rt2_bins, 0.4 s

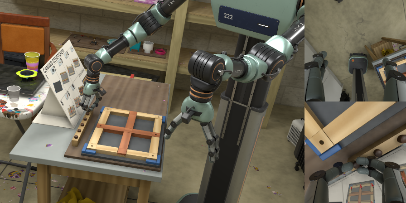R 286 -583 41, 0 0 -100, 100 -1 0, 6, tips 0 -12 129, 12 10 130, -12 11 130. L 640 93 339, 0 0 -100, 0 -100 0, 126, tips 0 75 145, 12 -74 147, -12 -74 147. Base. Camera 1446 429 891, -77 -45 -45, -56 82 13

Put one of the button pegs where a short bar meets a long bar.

0 128 128 137 128 128 128 255 128 128 128 128 127 128 128 127 128 128 128 128 128 128 128 0 128 128 128 128 128 128 128 128 128 128 128 128
